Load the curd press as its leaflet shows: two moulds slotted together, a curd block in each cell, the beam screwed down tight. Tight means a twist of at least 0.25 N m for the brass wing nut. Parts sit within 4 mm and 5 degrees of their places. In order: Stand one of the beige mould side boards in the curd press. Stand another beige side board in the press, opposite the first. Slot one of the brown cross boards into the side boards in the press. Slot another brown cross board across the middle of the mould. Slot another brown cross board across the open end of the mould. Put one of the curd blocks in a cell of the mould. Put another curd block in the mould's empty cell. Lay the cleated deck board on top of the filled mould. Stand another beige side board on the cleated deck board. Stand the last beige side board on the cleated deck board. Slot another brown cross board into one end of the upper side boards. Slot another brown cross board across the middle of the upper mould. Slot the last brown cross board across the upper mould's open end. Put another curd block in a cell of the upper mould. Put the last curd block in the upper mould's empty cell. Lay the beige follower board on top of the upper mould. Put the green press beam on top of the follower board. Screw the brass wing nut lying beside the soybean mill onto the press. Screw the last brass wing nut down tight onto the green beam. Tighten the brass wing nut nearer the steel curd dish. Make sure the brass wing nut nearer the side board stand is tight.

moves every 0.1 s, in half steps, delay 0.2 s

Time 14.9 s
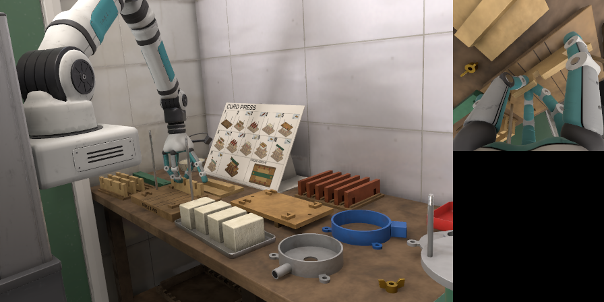C512 R455590571501599489421494440008t500488646i589471645m507510645r494510645l406470644e436446519

R499496498m501501500r499501500
R501490498t500500499
R501484498m501501499r499501499
R499472496t500499499m501501499r499501499
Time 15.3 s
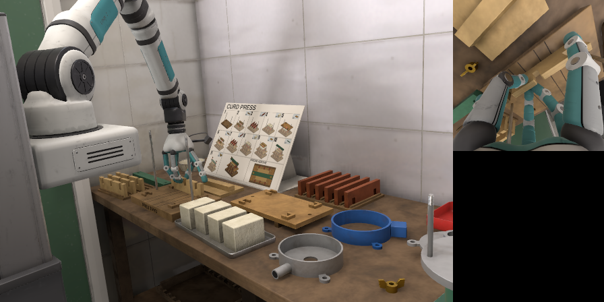C512 R455589571501599489421494440012t500485647i589471645m508511646r493511646l406470644e436446519

R498464499
R493470519499500502500t500498500i507498496r499501500l495498497
R486480540499498504500i513496492m501501501r498501501l490496493
R477482566500496506500i515495491m501501501r498501501l487495490
